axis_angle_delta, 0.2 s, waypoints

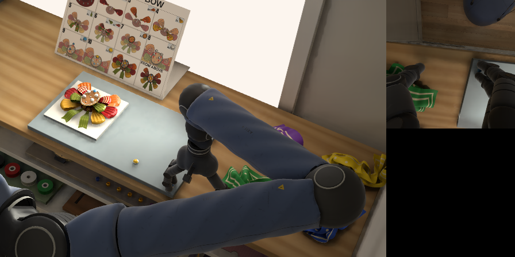R 542 -345 42, 0 -3 -100, -4 100 -3, 120, tips 0 -72 177, 15 70 178, -15 71 178. Camera -436 -730 1416, 63 27 -73, 47 -88 8

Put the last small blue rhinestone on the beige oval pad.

position: 0.0 0.0 -0.3; gripper: 12.0; thumb: 0.0 0.0 0.0; index: 0.0 0.0 0.0; middle: 0.0 0.0 0.0
